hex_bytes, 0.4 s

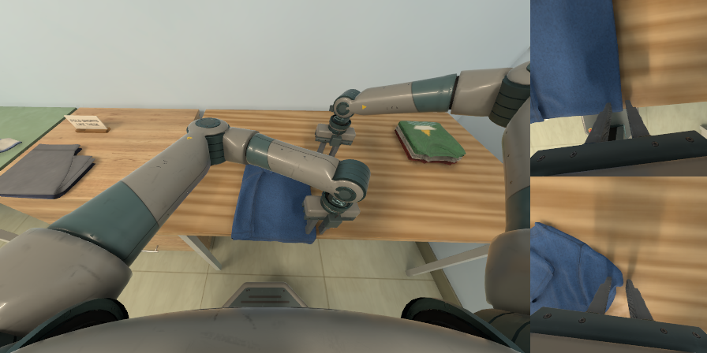R 243 550 515, -5 100 0, 99 5 -13, 34. L 158 550 216, -5 100 -1, 100 5 0, 32. Base. Head 0 52. Camera 573, 0 79 62, 100 0 0

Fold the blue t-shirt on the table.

801802814800800800BCD7FF7FF8178068187FEC00800800800800800
